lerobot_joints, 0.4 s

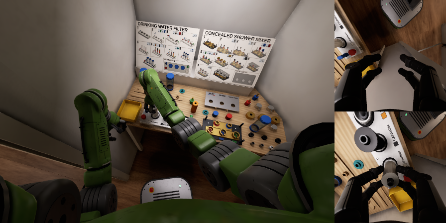R joints -25 26 20 53 135 126 25, 559 19 122, -2 -2 -100, -70 71 0, 24, tips 19 -20 145, 18 20 145, -18 20 145, -18 -21 146. L joints 2 -41 77 82 107 163 61, 385 210 215, 0 0 -100, -72 69 0, 41, tips 19 29 147, 18 -28 146, -18 -28 147, -18 28 146. Torso joints 833. Base. Camera 101 -7 844, 51 -6 -86, -12 -99 0
{"right_j1.pos": -24.6, "right_j2.pos": 26.4, "right_j3.pos": 19.9, "right_j4.pos": 53.4, "right_j5.pos": 135.2, "right_j6.pos": 125.8, "right_j7.pos": 25.4, "right_grip.pos": 19, "right_thumb_x.pos": 19.0, "right_thumb_y.pos": -20.3, "right_thumb_z.pos": 145.4, "right_index_x.pos": 18.4, "right_index_y.pos": 20.1, "right_index_z.pos": 145.5, "right_middle_x.pos": -18.4, "right_middle_y.pos": 20.1, "right_middle_z.pos": 145.4, "right_ring_x.pos": -18.4, "right_ring_y.pos": -20.9, "right_ring_z.pos": 145.8, "left_j1.pos": 2.2, "left_j2.pos": -41.0, "left_j3.pos": 76.6, "left_j4.pos": 82.3, "left_j5.pos": 106.6, "left_j6.pos": 163.2, "left_j7.pos": 60.6, "left_grip.pos": 32, "left_thumb_x.pos": 18.9, "left_thumb_y.pos": 28.5, "left_thumb_z.pos": 146.6, "left_index_x.pos": 18.4, "left_index_y.pos": -28.4, "left_index_z.pos": 146.3, "left_middle_x.pos": -18.4, "left_middle_y.pos": -28.2, "left_middle_z.pos": 146.9, "left_ring_x.pos": -18.4, "left_ring_y.pos": 28.0, "left_ring_z.pos": 146.4, "t1.pos": 833.2, "forward.pos": 0.0, "left.pos": 0.0, "turn_left.pos": 0.0}

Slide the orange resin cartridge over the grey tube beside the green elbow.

{"right_j1.pos": -24.6, "right_j2.pos": 26.1, "right_j3.pos": 20.7, "right_j4.pos": 53.7, "right_j5.pos": 134.5, "right_j6.pos": 126.9, "right_j7.pos": 24.6, "right_grip.pos": 32, "right_thumb_x.pos": 18.3, "right_thumb_y.pos": -27.7, "right_thumb_z.pos": 146.9, "right_index_x.pos": 18.4, "right_index_y.pos": 28.2, "right_index_z.pos": 146.7, "right_middle_x.pos": -18.4, "right_middle_y.pos": 28.0, "right_middle_z.pos": 146.6, "right_ring_x.pos": -18.4, "right_ring_y.pos": -27.8, "right_ring_z.pos": 147.1, "left_j1.pos": 2.3, "left_j2.pos": -41.1, "left_j3.pos": 76.6, "left_j4.pos": 82.4, "left_j5.pos": 106.6, "left_j6.pos": 163.2, "left_j7.pos": 60.6, "left_grip.pos": 33, "left_thumb_x.pos": 18.9, "left_thumb_y.pos": 28.6, "left_thumb_z.pos": 146.6, "left_index_x.pos": 18.4, "left_index_y.pos": -28.5, "left_index_z.pos": 146.3, "left_middle_x.pos": -18.4, "left_middle_y.pos": -28.9, "left_middle_z.pos": 146.8, "left_ring_x.pos": -18.4, "left_ring_y.pos": 28.2, "left_ring_z.pos": 147.1, "t1.pos": 833.4, "forward.pos": 0.1, "left.pos": 0.0, "turn_left.pos": 0.0}
